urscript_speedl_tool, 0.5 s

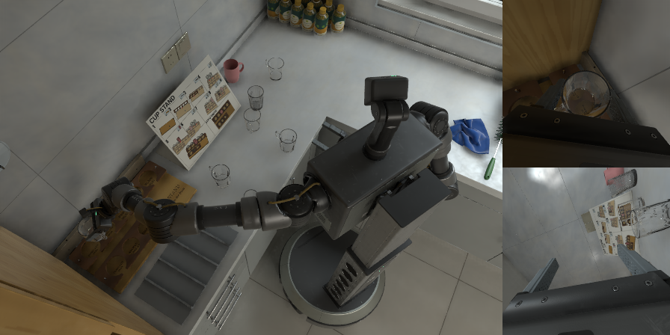R 212 1272 859, -82 -20 54, -24 97 -1, 110. L -662 1304 493, -71 66 -24, -32 0 95, 76. Base. Camera 1468, -4 87 49, 100 5 0

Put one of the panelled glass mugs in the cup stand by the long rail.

speedl(in_tool([0.000, 0.000, 0.000, 0.00, 0.00, 0.00]), a=5) # right
rq_move(0) # right
speedl(in_tool([-0.015, -0.047, 0.109, 0.00, 0.00, 0.00]), a=5) # left
rq_move(102) # left
set_base([0.000, 0.000, 0.000])
